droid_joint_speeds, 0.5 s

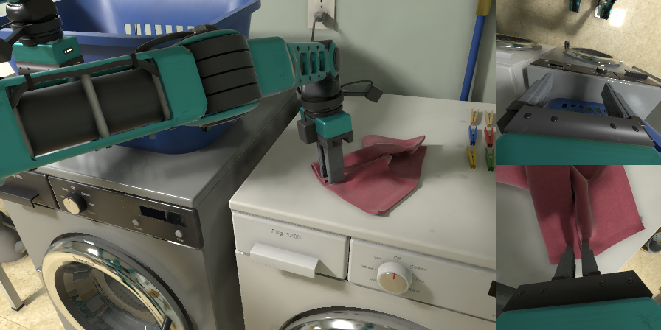R joints 89 35 -115 37 -78 74 47, 593 -438 870, 0 -14 -99, -72 -69 10, 17. L joints 95 9 -83 91 95 -97 83, 408 -33 1025, 0 0 -100, 0 100 0, 94. Torso joints 196. Camera -37 -595 1296, 75 39 -53, 42 -91 -8

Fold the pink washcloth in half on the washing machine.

[-0.01, -0.03, 0.01, -0.03, 0.00, 0.00, 0.00, 0.92, 0.00, 0.00, 0.00, 0.00, 0.00, 0.00, 0.00, 0.00, 0.000]
